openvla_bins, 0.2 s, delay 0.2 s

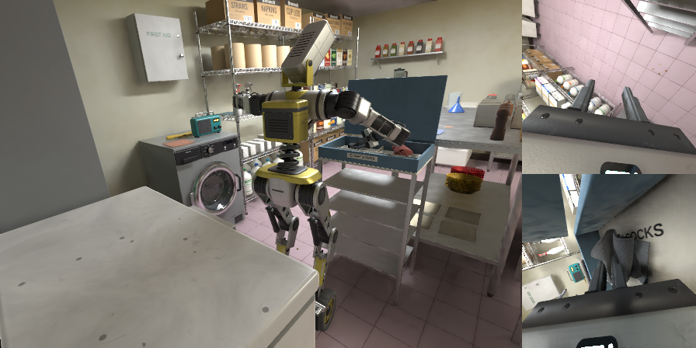R 597 -190 1607, -43 21 88, 36 93 -5, 10. L 242 -319 1670, 39 58 71, -44 80 -42, 50. Base. Camera 1266, -6 -94 -34

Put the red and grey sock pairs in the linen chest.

124 122 131 131 127 131 18 128 128 128 128 128 128 116 128 128 128
